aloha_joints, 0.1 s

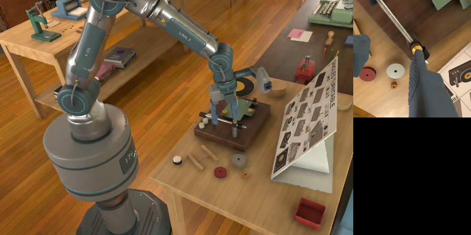R joints -6 25 107 4 39 76, 579 72 144, 15 6 -99, 94 30 16, 56. Torso joints 133. Base. Camera 663 -803 876, -25 73 -63, 97 24 -10
[-0.111, 0.433, 1.868, 0.068, 0.682, 1.322, 0.62, 0.133, 0.000, 0.000, 0.000]

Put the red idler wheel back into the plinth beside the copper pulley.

[-0.023, 0.462, 1.886, 0.052, 0.651, 1.332, 0.62, 0.133, 0.000, 0.000, 0.000]
